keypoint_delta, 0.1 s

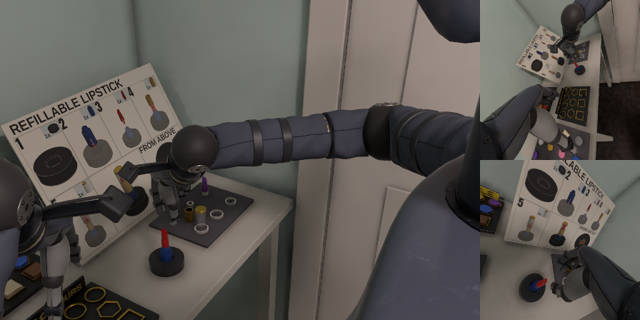R -132 554 787, -2 100 5, -46 -6 89, 27, tips 15 26 124, 24 68 125, 6 68 125, -10 41 62, -22 40 55. L -210 431 460, 0 100 0, 14 0 -99, 96, tips 15 12 123, 21 -106 124, 4 -106 125, -13 -107 122, -28 -104 102. Base. Camera 662, 0 49 87, 100 0 0

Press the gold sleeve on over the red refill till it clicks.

R506498535497501493507500507t500500500i500500500m500500500r500500502l500500501 L500500500 B500500500
